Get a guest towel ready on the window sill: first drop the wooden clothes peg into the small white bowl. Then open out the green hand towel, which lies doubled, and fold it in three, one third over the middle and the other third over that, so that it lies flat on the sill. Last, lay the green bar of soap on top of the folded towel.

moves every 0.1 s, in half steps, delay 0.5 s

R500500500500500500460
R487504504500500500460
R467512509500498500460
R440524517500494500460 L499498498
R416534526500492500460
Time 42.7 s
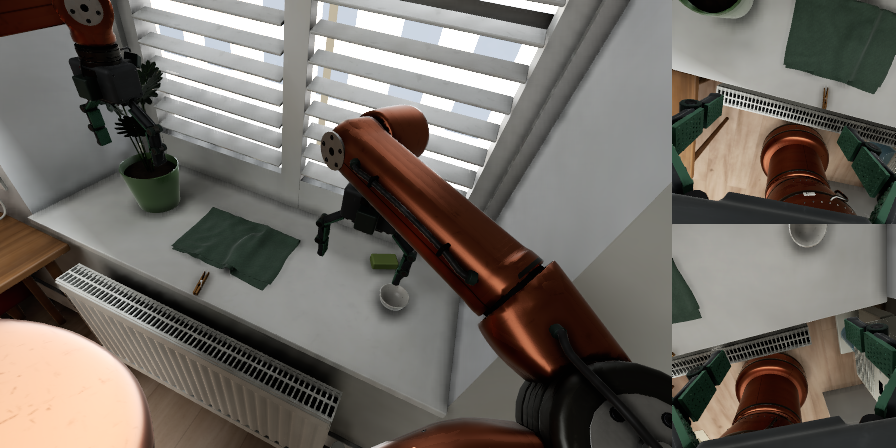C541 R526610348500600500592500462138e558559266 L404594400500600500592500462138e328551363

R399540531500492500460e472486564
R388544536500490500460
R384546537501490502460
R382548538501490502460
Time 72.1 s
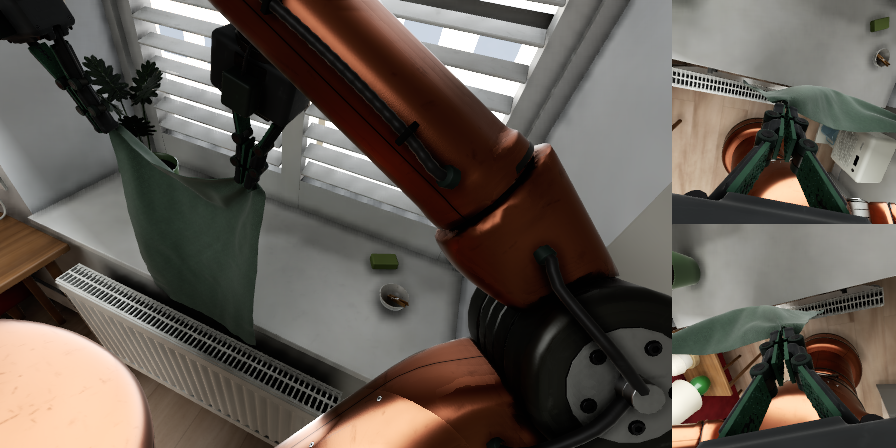C541 R477562344479596521589527464002e544543275 L414562371528596506589476460002e324549359

hold
hold
hold
hold
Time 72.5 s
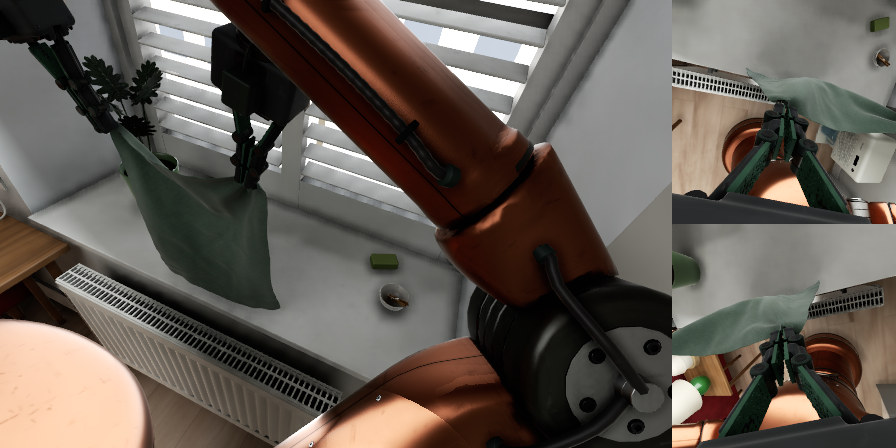C541 R477562344479596521589527464002e544543275 L414562371528596505589476460002e324549359

hold
hold
hold
hold
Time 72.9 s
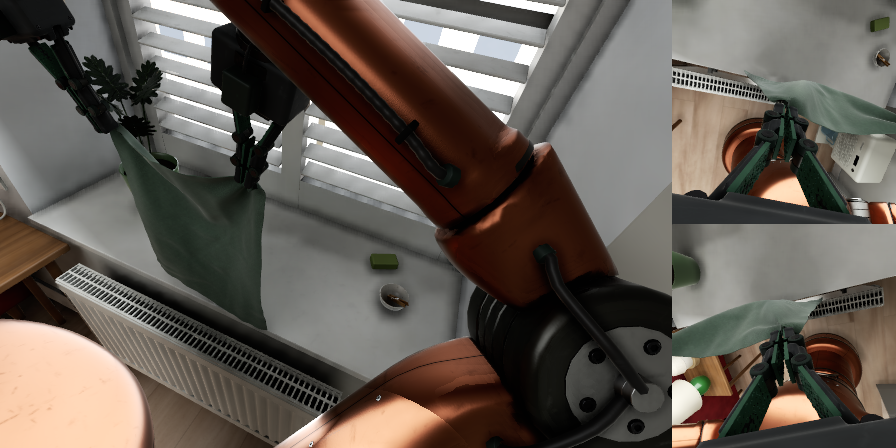C541 R477562344479596521589527464002e544543275 L414562371528596505589476460002e324549359

hold
hold
hold
hold
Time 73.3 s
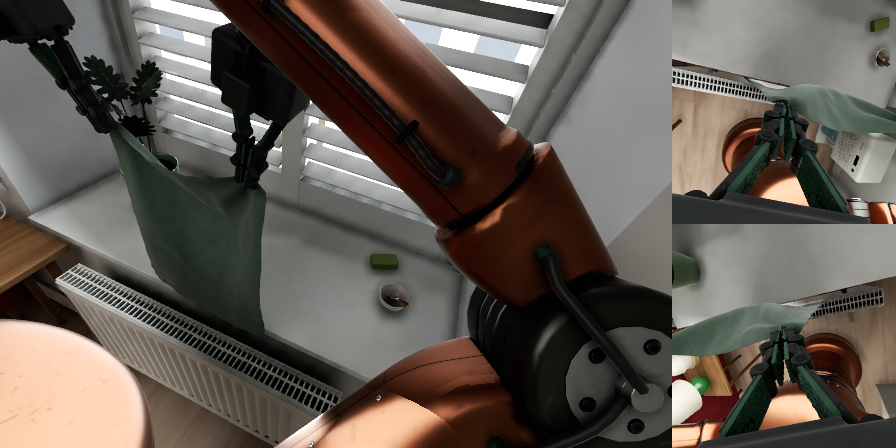C541 R477562344479596521589527464002e544543275 L414562371528596505589476460002e324549359

hold
hold
hold
hold
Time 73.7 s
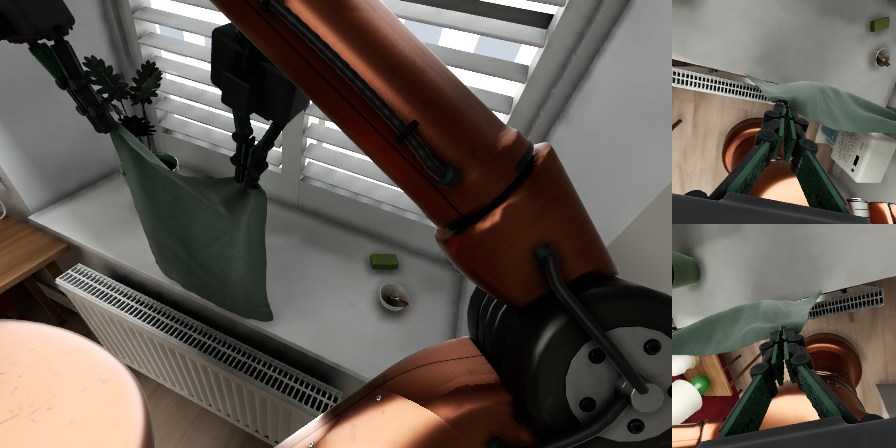C541 R477562344479596521589527464002e544543275 L414562371528596505589476460002e324549359

hold
hold
hold
hold
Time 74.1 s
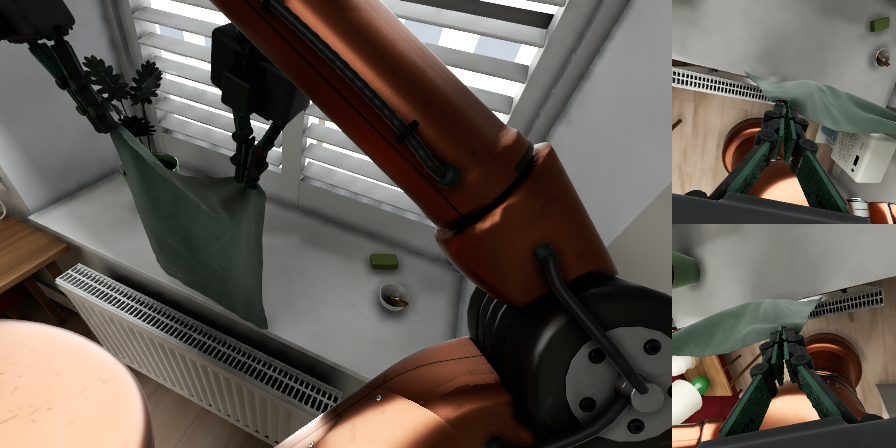C541 R477562344479596521589527464002e544543275 L414562371528596505589476460002e324549359

hold
hold
hold
hold
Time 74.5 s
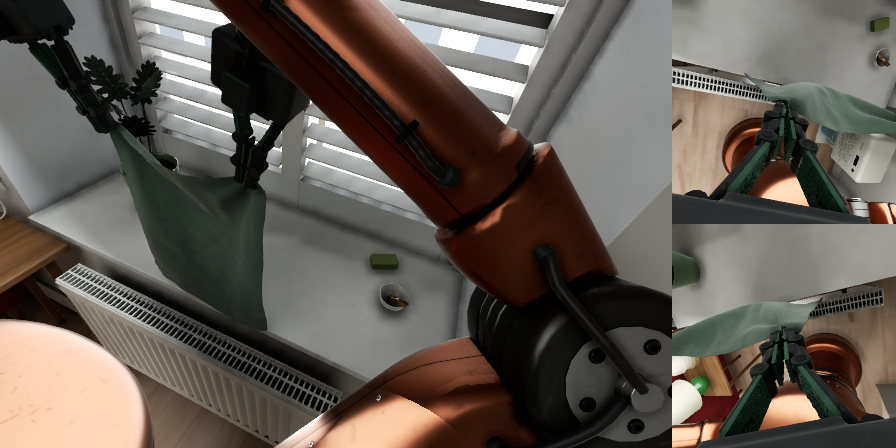C541 R477562344479596521589527464002e544543275 L414562371528596505589476460002e324549359

hold
hold
hold
hold
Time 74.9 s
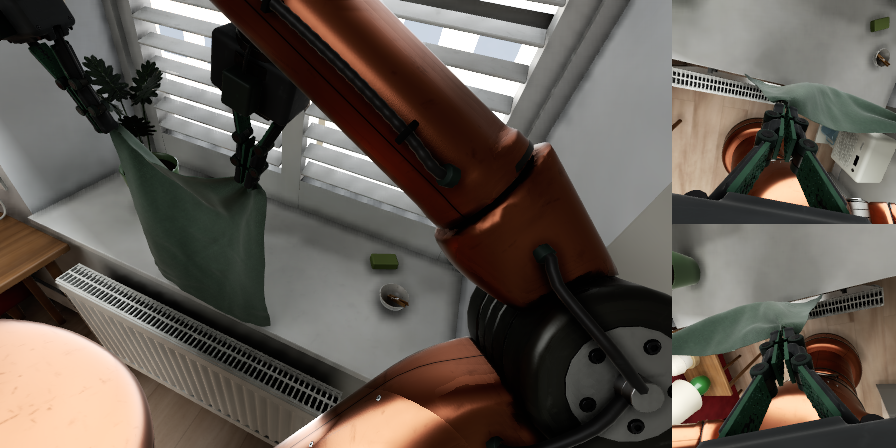C541 R477562344479596521589527464002e544543275 L414562371528596505589476460002e324549359

hold
hold
hold
hold
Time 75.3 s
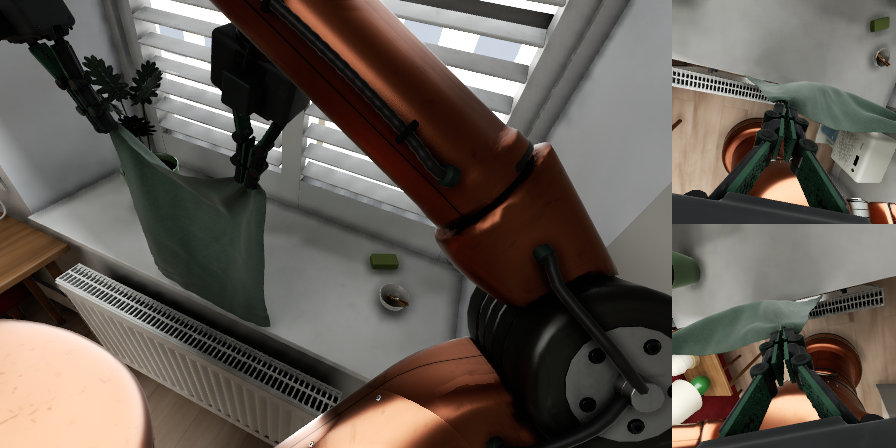C541 R477562344479596521589527464002e544543275 L414562371528596505589476460002e324549359

hold
hold
hold
hold
hold
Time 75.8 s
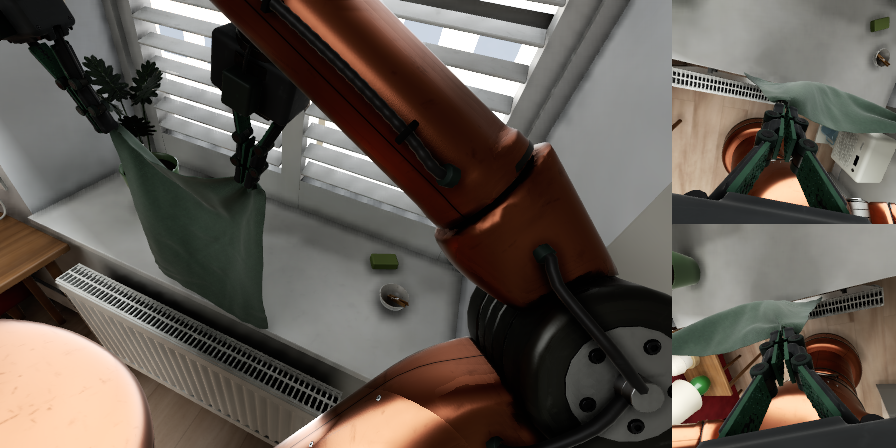C541 R477562344479596521589527464002e544543275 L414562371528596505589476460002e324549359

hold
hold
R507508519499500498500 L509508518498500501500
R515520539500500494500 L518520541497500503500
